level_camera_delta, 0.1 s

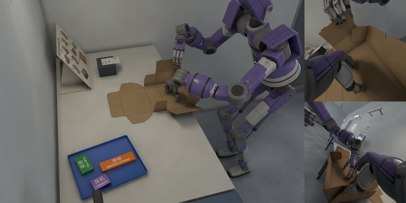R 161 925 1466, -10 90 -43, -19 -44 -88, 55, tips 13 12 124, 21 81 126, 4 82 125, -12 83 122. L 123 1046 1309, -1 100 -1, 32 0 -95, 64, tips 15 -8 124, 21 -84 125, 4 -88 125, -12 -86 122. Base. Camera 1063, 0 64 77, 100 0 0

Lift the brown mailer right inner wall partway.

R517494492514490498498t501502501i500500500m500500500r500500500 L502509498497500498501t500500500i500498500m500498501r500500500 B500500500
